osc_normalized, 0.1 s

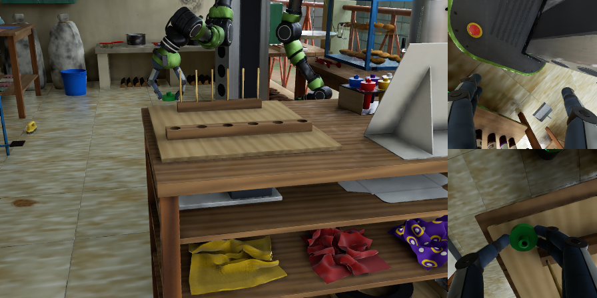R 365 -683 854, 0 3 -100, 57 82 3, 38, tips 0 -27 145, 12 27 146, -12 28 146. L 37 205 525, -38 -14 -91, -86 -31 41, 126, tips 0 75 145, 12 -74 147, -12 -74 146. Base. Camera 1647 -1392 1179, -76 55 -33, 59 81 1

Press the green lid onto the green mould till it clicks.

[0.029, -0.085, 0.085, 0.016, -0.082, -0.159, 0.63, 0.000, 0.000, 0.000, 0.000, 0.000, 0.000, 0.000, 0.000, 0.000, 0.000, 0.000, 0.000, 0.000, 0.000, 0.000, -1.00, 0.000, 0.000, 0.000, 0.000, 0.000, 0.000, 0.000, 0.000, 0.000, 0.000, 0.000, 0.000]
